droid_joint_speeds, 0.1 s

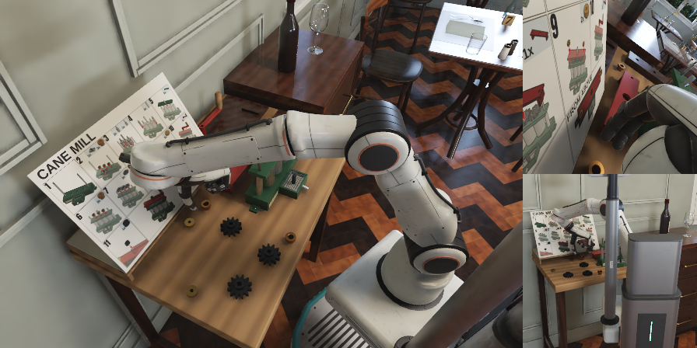R joints -46 28 81 -70 109 87, 548 313 58, 2 -3 -100, 35 -94 4, 61, tips 22 25 177, 34 108 178, 9 107 178, -14 57 94, -31 55 84. Torso joints 379. Camera -29 578 792, 53 -43 -73, -63 -78 0

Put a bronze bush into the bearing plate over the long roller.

[0.00, 0.02, -0.03, 0.00, 0.04, 0.01, 0.55, 0.000, 0.000, 0.000, 0.000, 0.000, 0.000, 0.000, 0.000, 0.000, 0.000, 0.000, 0.000, 0.000, 0.000, 0.000, -0.001]
